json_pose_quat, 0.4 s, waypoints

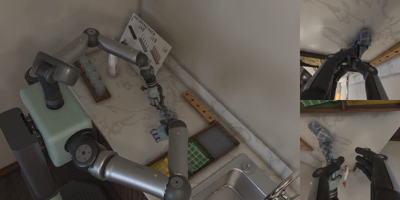R 483 -178 1084, 13 53 -84, -99 0 -15, 28, tips 0 -24 145, 23 22 147, 0 22 146, -23 22 147. L 615 -14 1031, 15 -45 -88, 96 27 3, 0, tips 0 5 146, 23 2 146, 0 -11 149, -23 2 145. Base. Camera -126 -766 2320, 42 49 -76, 81 -59 8
{"right": {"position": [0.483, -0.178, 1.084], "rotation": [0.245, -0.691, 0.665, 0.143], "gripper": 0.028, "thumb": [0.000, -0.024, 0.145], "index": [0.023, 0.022, 0.147], "middle": [0.000, 0.022, 0.146], "ring": [-0.023, 0.022, 0.147]}, "left": {"position": [0.615, -0.014, 1.031], "rotation": [0.202, 0.590, 0.770, -0.137], "gripper": 0.000, "thumb": [0.000, 0.005, 0.146], "index": [0.023, 0.002, 0.146], "middle": [0.000, -0.011, 0.149], "ring": [-0.023, 0.002, 0.145]}, "base": [0.000, 0.000, 0.000]}

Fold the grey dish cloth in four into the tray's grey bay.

{"right": {"position": [0.480, -0.177, 1.090], "rotation": [0.282, -0.676, 0.648, 0.208], "thumb": [0.000, -0.025, 0.145], "middle": [0.000, 0.022, 0.147], "ring": [-0.023, 0.023, 0.147]}, "left": {"position": [0.601, -0.008, 1.096], "rotation": [0.169, 0.648, 0.741, -0.041], "thumb": [0.000, -0.003, 0.142], "middle": [0.000, 0.000, 0.145], "ring": [-0.023, 0.003, 0.145]}}
